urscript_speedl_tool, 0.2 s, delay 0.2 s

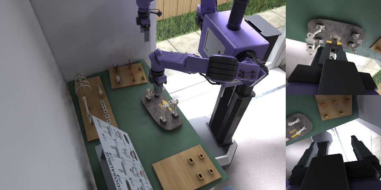R -18 708 1144, 0 100 0, -22 0 98, 94. L 45 824 789, 1 100 -1, -47 1 88, 21. Base. Camera 1822, -3 74 68, 100 4 0

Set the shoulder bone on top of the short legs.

speedl(in_tool([0.000, 0.000, 0.000, 0.00, 0.00, 0.00]), a=5) # right
rq_move(0) # right
speedl(in_tool([-0.037, 0.124, 0.047, 0.00, 0.00, 0.00]), a=5) # left
rq_move(254) # left
set_base([0.000, 0.000, 0.00])
